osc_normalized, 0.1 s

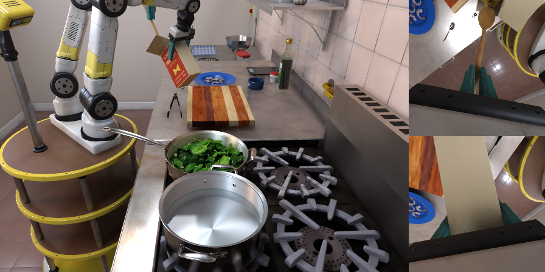R 511 -168 266, 4 39 -92, -100 9 -1, 70. L 527 32 420, 2 16 -99, -100 8 -1, 11. Camera -427 -1225 624, 63 59 -50, 68 -73 0

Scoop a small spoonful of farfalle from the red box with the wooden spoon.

[0.000, 0.000, 0.000, 0.006, 0.005, 0.000, -0.17, 0.001, -0.008, -0.018, 0.000, 0.000, 0.000, 1.00]
